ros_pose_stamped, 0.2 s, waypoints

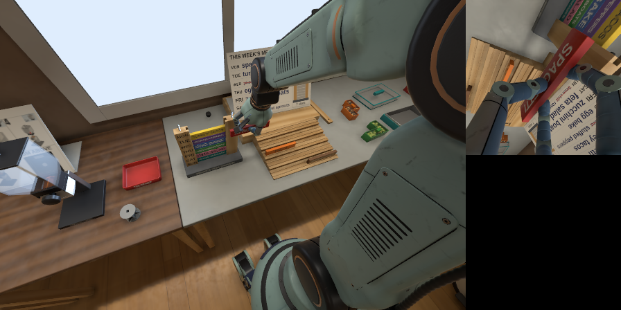R 404 -67 237, 28 -5 -96, 95 -9 29, 35, tips 0 -3 142, 31 19 148, -31 19 147. Base. Camera 39 179 692, 52 -25 -82, -43 -90 0
pose: {position: {x: 0.4044, y: -0.0675, z: 0.2371}, orientation: {x: 0.734, y: 0.664, z: 0.091, w: 0.114}}
gripper: {position: 0.0351}
thumb: {thumb_x: 0.0000, thumb_y: -0.0027, thumb_z: 0.1425}
index: {index_x: 0.0315, index_y: 0.0193, index_z: 0.1478}
middle: {middle_x: -0.0314, middle_y: 0.0194, middle_z: 0.1474}
base: {forward: 0.0000, left: 0.0000, turn_left: 0.000}

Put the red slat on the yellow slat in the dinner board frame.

pose: {position: {x: 0.4185, y: -0.0175, z: 0.2551}, orientation: {x: 0.733, y: 0.664, z: 0.094, w: 0.110}}
gripper: {position: 0.0206}
thumb: {thumb_x: 0.0000, thumb_y: 0.0093, thumb_z: 0.1347}
index: {index_x: 0.0262, index_y: 0.0084, index_z: 0.1456}
middle: {middle_x: -0.0259, middle_y: 0.0083, middle_z: 0.1452}
base: {forward: 0.0000, left: -0.0001, turn_left: 0.000}
